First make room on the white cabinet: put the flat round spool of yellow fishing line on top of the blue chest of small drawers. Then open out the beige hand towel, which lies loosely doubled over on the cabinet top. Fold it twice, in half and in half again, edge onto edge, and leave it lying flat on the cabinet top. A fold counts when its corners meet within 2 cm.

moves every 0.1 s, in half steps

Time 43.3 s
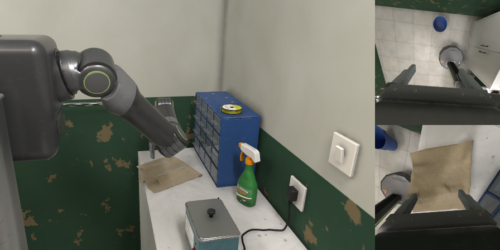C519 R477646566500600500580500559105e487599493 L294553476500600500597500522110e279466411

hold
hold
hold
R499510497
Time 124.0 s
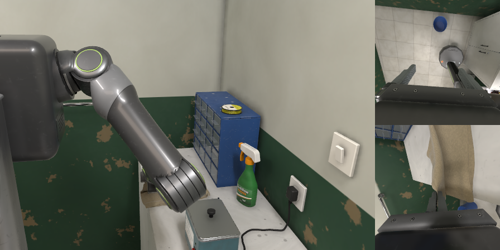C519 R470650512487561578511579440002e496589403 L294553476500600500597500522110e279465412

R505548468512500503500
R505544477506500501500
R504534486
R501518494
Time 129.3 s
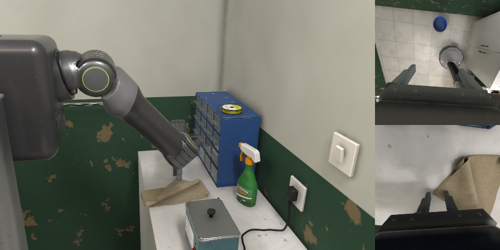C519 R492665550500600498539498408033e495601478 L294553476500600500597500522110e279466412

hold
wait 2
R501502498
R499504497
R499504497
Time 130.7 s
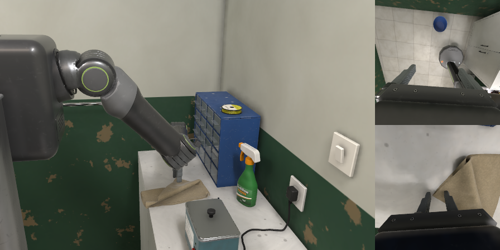C519 R492667550501600498539498408033e494602478 L294553475500600500597500522110e279465412

hold
hold
hold
hold
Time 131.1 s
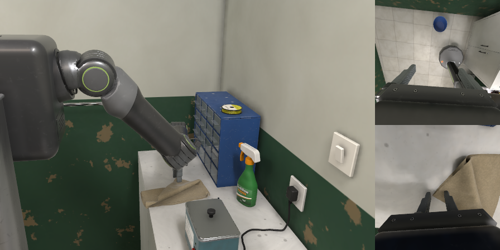C519 R492667550500600498539498408033e494602478 L294553476500600500597500522110e279465412

hold
R499500497503502499492
R501500494
R502500492500500500485
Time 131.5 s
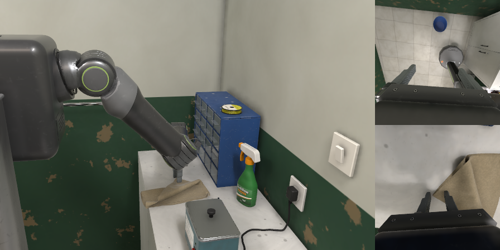C519 R492667549501600499538499408033e495602477 L294553476500600500597500522110e279465412

R503500490
R502500489500500500478
R501500491
R502500492502500501496
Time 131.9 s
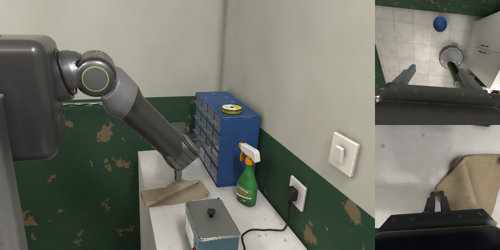C519 R493667548501600499538499408006e496602476 L294553476500600500597500522110e279465412

R503500490
R502500489500500500495
R503500490
R502500492
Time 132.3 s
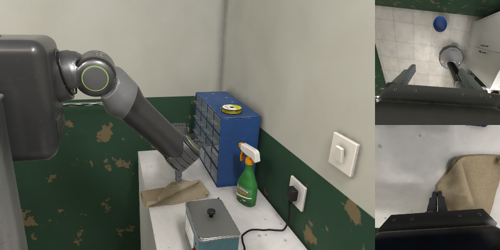C519 R493667546501600499538499408002e497602474 L294553476500600500597500522110e279465412

R501498494
hold
R501496498
R501494498
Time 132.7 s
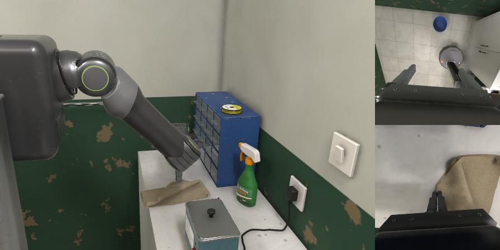C519 R493666546501600499538499408002e497601474 L294553476500600500597500522110e279465412

R500486496
R500478493
R501472494
R501472494
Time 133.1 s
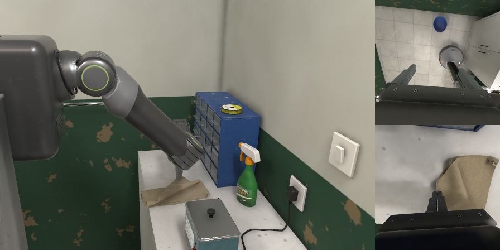C519 R494662545501600499538499408002e500600473 L294553476500600500597500522110e279465412

R501482494
hold
hold
R498498499
hold
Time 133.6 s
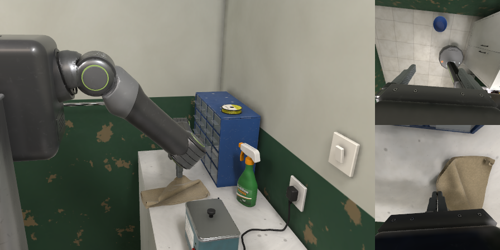C519 R494660545501600499538499408002e501598472 L294553476500600500597500522110e279465412

hold
R502492497505498503500
R504486493511496509500
R509478489517492515500
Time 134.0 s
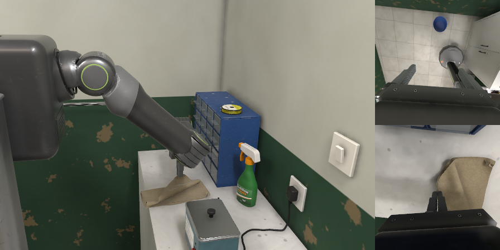C519 R494659544498600503539504408002e504596470 L294553476500600500597500522110e279465412

R510472487524490519500
R513468487527488521500
R515468483527488521500
R517468480527488517500
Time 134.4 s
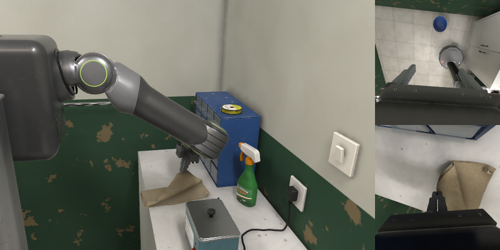C519 R498652541480595523545529416002e516584459 L294553476500600500597500522110e279465412

R521470477528488515500
R528472473528488512500
R534474467525486508500
R538484460520482498500
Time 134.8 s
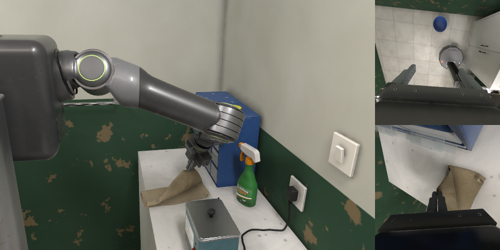C519 R504647536471588536550547427002e524568449 L294553476500600500597500522110e279465412

R543496456512482488500
R542510458503482480500
R537520462496484476500
R530526469491486473500
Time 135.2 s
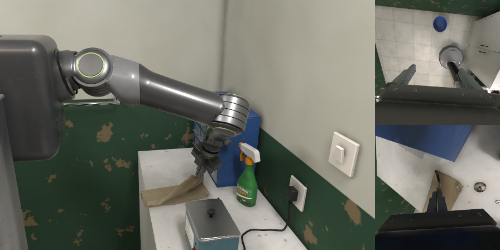C519 R514650526479591535566539437002e527560445 L294553476500600500597500522110e279465412

R524528475487486471500
R520530479484486472500
R516532482483486473500
R513532482482488475500
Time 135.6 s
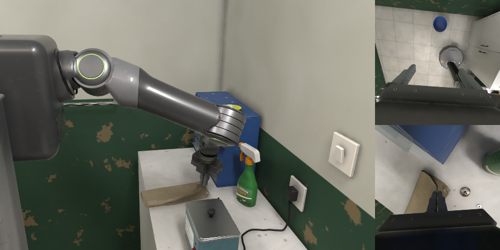C519 R518657522495597523579517441002e524568445 L294553476500600500597500522110e279465412

R511530486482488475500
R509524489484488481500
R505516491488492488500
R500506496495496492500
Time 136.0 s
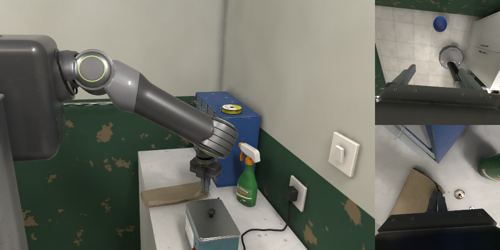C519 R520662521506599512584501446002e520577447 L294553476500600500597500522110e279465412

hold
hold
R499498497
hold
R500498496
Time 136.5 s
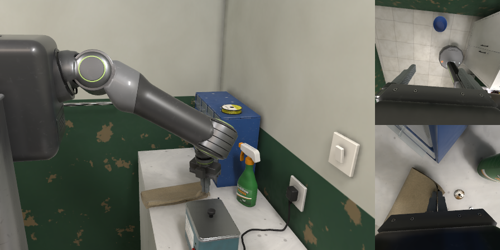C519 R520662520507599512584501446002e520578447 L294553476500600500597500522110e279465412

R501498494
R501498494500500500511
R503496495
R502496497500500500524
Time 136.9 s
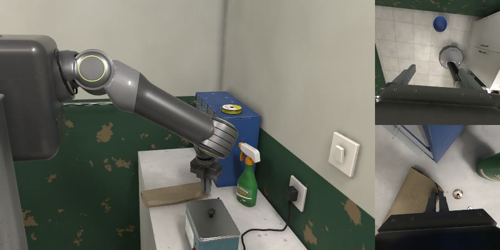C519 R521662520507599512584501446014e520577446 L294553476500600500597500522110e279465412

R499496497
R497494498500500500517
R499492497
R499486497500500500504
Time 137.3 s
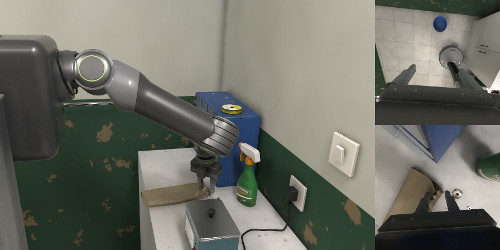C519 R521661520507599512584501446042e521576446 L294553476500600500597500522110e279465412

R497472498499498497500
R489464498498494499500
R480464497496486500500
R472468497494476499500
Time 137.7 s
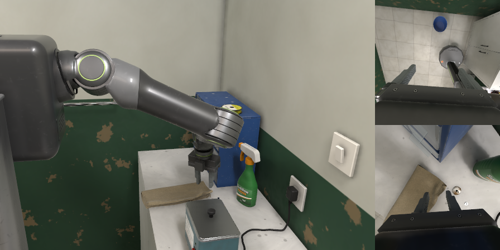C519 R518654520507599510588499453042e523570447 L294553476500600500597500522110e279465412

R463474499493470500500
R461482499495468501512
R461490499495468501500
R460494497495468501523
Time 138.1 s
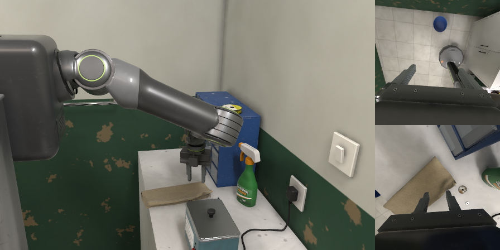C519 R510651520504600507597497476042e523570449 L294553476500600500597500522110e279465412

R462494498495468501500
R461496499495466501535
R462496498495466501500
R462496498496468502518
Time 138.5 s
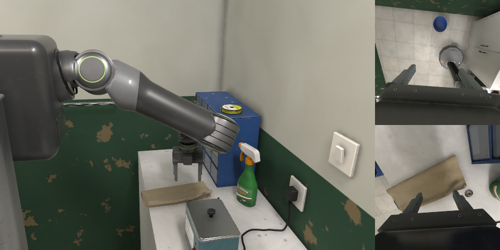C519 R501650520502600504600498502084e521575450 L294553476500600500597500522110e279465412

R462496498496468502500
R463496499496468502511
R463496499496468502500
R469498497497472501505
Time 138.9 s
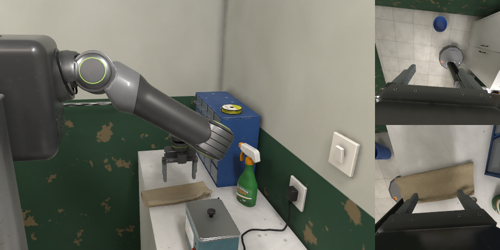C519 R494650520500600501597500526105e518581451 L294553476500600500597500522110e279465412

R476498497497480501500
R486498496497488501500
R494498499
hold
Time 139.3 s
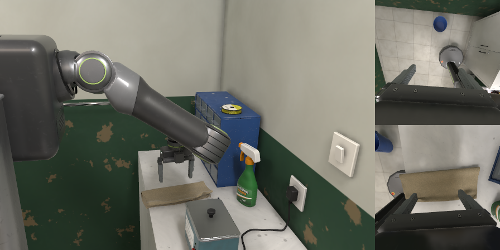C519 R491650520499600500594501533105e516584452 L294553476500600500597500522110e279465412

hold
hold
R499506497
R499516497
R499530497
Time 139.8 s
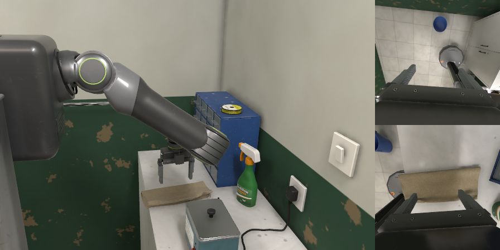C519 R491652520499600500594501533105e515586452 L294553476500600500597500522110e279465412

R499538497
R499542497
R499540497
R499532497
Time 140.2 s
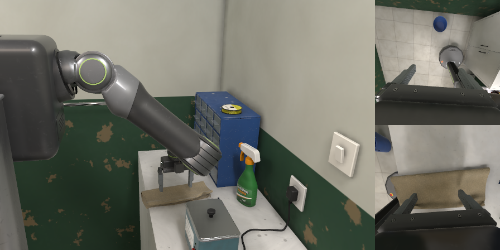C519 R491661520499600500594501533105e510593450 L294553476500600500597500522110e279465412

R499522497
R498510499
hold
R499498497
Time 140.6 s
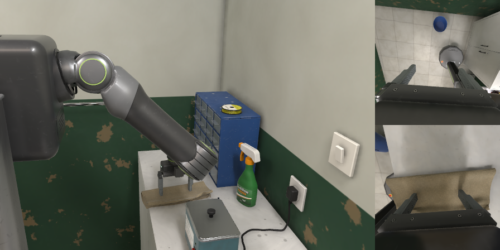C519 R491664520499600500594501533105e508595450 L294553476500600500597500522110e279465412

hold
hold
R498502499
R498504499
R499506497
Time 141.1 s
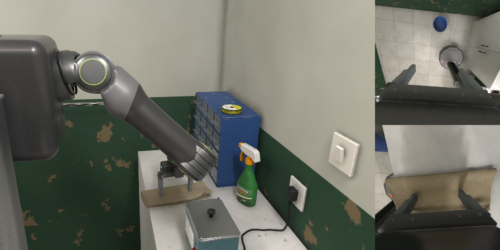C519 R491665520499600500594501533105e507596450 L294553476500600500597500522110e279465412

R499508497
R499508497
R501506498
R501506498
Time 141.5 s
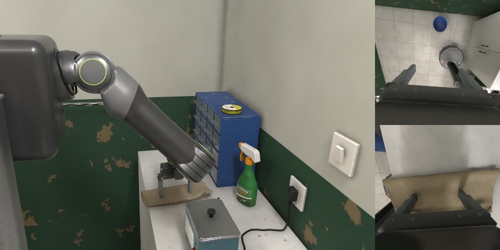C519 R491666520499600500594501533105e506597450 L294553476500600500597500522110e279465412

R499510497
R501498498
R501498498
hold
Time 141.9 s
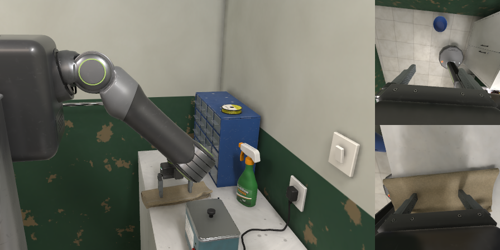C519 R491666520500600500594500533105e506597450 L294553475500600500597500522110e279465412

hold
hold
hold
R500500500
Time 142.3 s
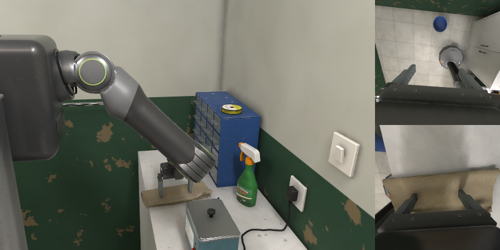C519 R491666520500600500594500533105e506597450 L294553476500600500597500522110e279465412

R499502502500504500500
R498502511500514500500
R496502518500524500500
R495502523500532500500
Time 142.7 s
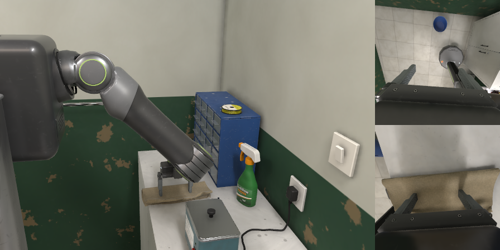C519 R491666522500600500597500524105e505598452 L294553475500600500597500522110e279465412

R497502524500534500500
R498502522500534500500
R496502521502536501500
R496502518502536501500
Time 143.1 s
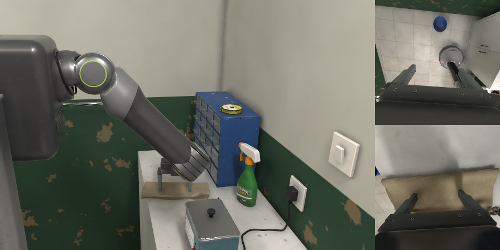C519 R490666527500600500600500501105e503600456 L294553476500600500597500522110e279465412

R497502517500536500500
R498502515500536500500
R498502515500536500500
R498502515500536500500
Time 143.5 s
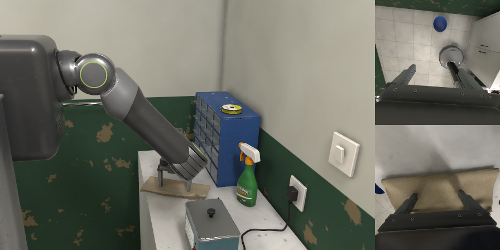C519 R490666531500600500596500471105e501601460 L294553476500600500597500522110e279465412

R498502515500536500500
R498502515500536500500
R496502514500536500500
R497502512500536500500
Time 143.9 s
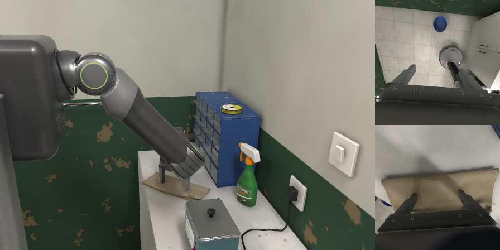C519 R489666535500600500587500450105e500602463 L294553476500600500597500522110e279465412

R499502513501536498500
R499502513501536498500
R497502512500536500500
R497502512500536500500
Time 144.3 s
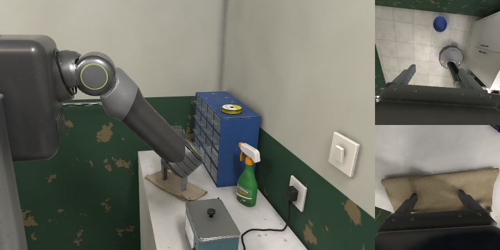C519 R489666538500600500568500427105e498603466 L294553476500600500597500522110e279465412

R500502512500536500500
R500502512500536500500
R498502511500536500500
R497502512500536500500
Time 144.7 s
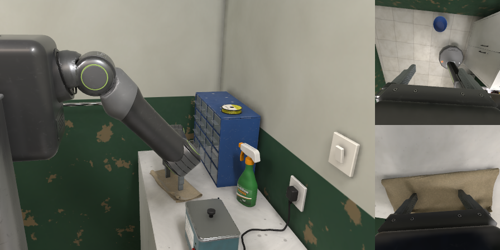C519 R489666541500600500546500411105e497603469 L294553476500600500597500522110e279465412

R497502512500536500500
R498502511500536500500
R499502509500534500500
R499500506500524500500
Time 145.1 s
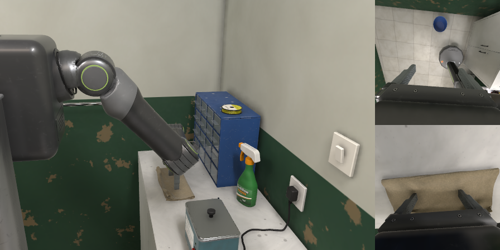C519 R488666544500600500522500402105e496603472 L294553476500600500597500522110e279465412

R499494502500514500500
R500478500
R500462496500496500500
R498458487500484500500
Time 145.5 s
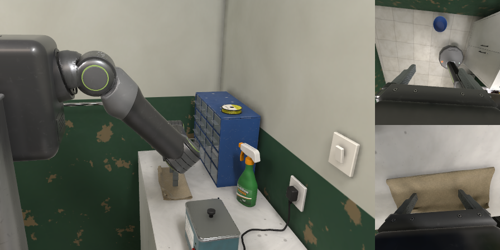C519 R488663545500600500516500401105e498602472 L294553476500600500597500522110e279465412

R500460481501476498500
R500462477502470501500
R501462475502466501487
R500472472500466500500
